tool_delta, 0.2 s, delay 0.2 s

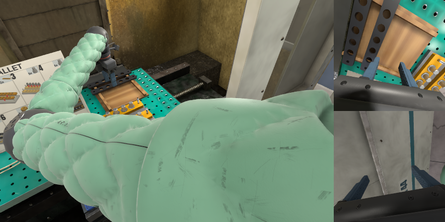R 513 844 406, -47 58 67, 36 81 -45, 110. L -287 531 760, 1 100 -1, 72 -1 -69, 50. Base. Camera 1568, -3 70 72, 100 4 0

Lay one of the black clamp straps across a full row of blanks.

R500500500 L538457522501499524500 B500500500
